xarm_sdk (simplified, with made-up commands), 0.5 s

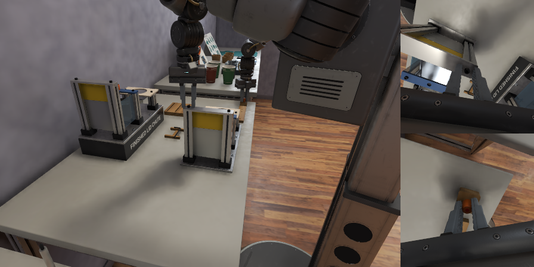R 474 -570 836, 0 -1 -100, -68 -74 0, 17. L 419 79 1030, 0 0 -100, 87 49 0, 20. Base. Camera 14 666 1301, 46 -75 -47, -85 -53 1
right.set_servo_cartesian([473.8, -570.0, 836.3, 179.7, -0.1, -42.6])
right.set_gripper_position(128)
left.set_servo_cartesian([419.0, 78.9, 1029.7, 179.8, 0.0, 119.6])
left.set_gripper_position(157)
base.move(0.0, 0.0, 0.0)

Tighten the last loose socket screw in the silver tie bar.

right.set_servo_cartesian([473.6, -570.1, 836.6, 179.8, -0.2, -42.5])
right.set_gripper_position(3)
left.set_servo_cartesian([418.2, 78.6, 1029.5, 179.8, -0.1, 144.1])
left.set_gripper_position(3)
